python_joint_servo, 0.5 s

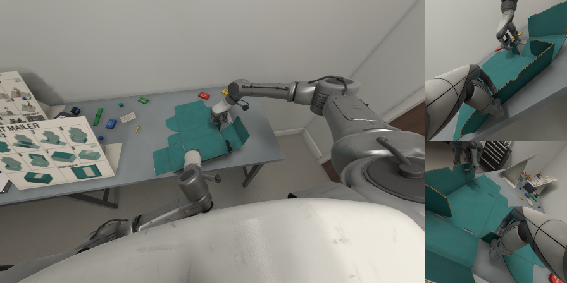R joints 56 50 -72 88 104 -50 -56, 622 -173 42, -1 0 -100, -2 100 0, 0, tips 18 39 122, 19 62 122, 7 48 71, -11 45 64. L joints 13 17 -74 120 -31 -92 72, 409 -11 49, 21 -1 -98, -98 5 -21, 0, tips 18 -39 121, 20 -62 123, 7 -47 71, -11 -46 63. Torso joints 818. Base. Head -13 58. Camera 122 -17 682, 52 -12 -85, -23 -97 0
right.servo_j([0.985, 0.864, -1.252, 1.543, 1.821, -0.868, -0.980])
right.gripper.move(0.000)
right.move_thumb(0.018, 0.039, 0.122)
right.move_index(0.019, 0.062, 0.122)
right.move_middle(0.007, 0.048, 0.071)
right.move_ring(-0.011, 0.045, 0.064)
left.servo_j([0.220, 0.297, -1.296, 2.086, -0.546, -1.612, 1.251])
left.gripper.move(0.000)
left.move_thumb(0.018, -0.039, 0.121)
left.move_index(0.020, -0.062, 0.123)
left.move_middle(0.007, -0.047, 0.071)
left.move_ring(-0.011, -0.046, 0.063)
torso.move(0.818)
base.move(0.000, 0.000, 0.000)
head.move(-0.234, 1.008)

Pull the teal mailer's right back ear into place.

right.servo_j([0.985, 0.862, -1.251, 1.538, 1.823, -0.871, -0.983])
right.gripper.move(0.013)
right.move_thumb(0.016, 0.029, 0.122)
right.move_index(0.017, 0.072, 0.123)
right.move_middle(0.006, 0.047, 0.080)
right.move_ring(-0.011, 0.044, 0.070)
left.servo_j([0.221, 0.296, -1.294, 2.084, -0.543, -1.611, 1.250])
left.gripper.move(0.012)
left.move_thumb(0.016, -0.029, 0.122)
left.move_index(0.017, -0.071, 0.123)
left.move_middle(0.007, -0.047, 0.079)
left.move_ring(-0.011, -0.044, 0.070)
